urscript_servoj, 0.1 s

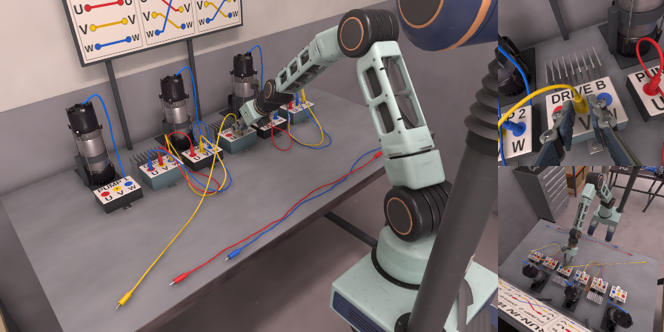R joints 21 36 13 99 14 1 -25, 734 -99 80, 72 -2 -69, -4 -100 -1, 22. Torso joints 243. Base. Camera -204 596 715, 65 -51 -56, -63 -77 -4
servoj([0.3592, 0.6251, 0.2348, 1.7260, 0.2481, 0.0100, -0.4318])
rq_move(214)
set_torso([0.243])
set_base([0.000, 0.000, 0.0000])

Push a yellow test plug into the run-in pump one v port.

servoj([0.3755, 0.6027, 0.2498, 1.7580, 0.2459, 0.0008, -0.4331])
